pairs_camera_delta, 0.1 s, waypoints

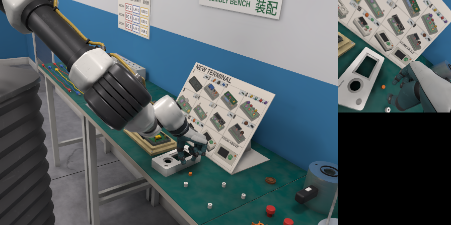R 63 149 1046, -5 91 41, 83 -19 52, 12, tips 15 28 124, 15 66 126, 7 44 74, -10 40 66, -21 39 60. Base. Camera 625, 5 -91 -41

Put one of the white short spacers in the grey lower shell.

position x=+53 y=+19 z=-14 rotation rx=+0.1 ry=-0.1 rz=+0.6 grip=+1 thumb thumb_x=+0 thumb_y=+0 thumb_z=+0 index index_x=-1 index_y=+1 index_z=+0 middle middle_x=+0 middle_y=+0 middle_z=+0 ring ring_x=+0 ring_y=+0 ring_z=+0 little little_x=+1 little_y=+0 little_z=-1 | base forward=-1 left=+0 turn_left=+0.0
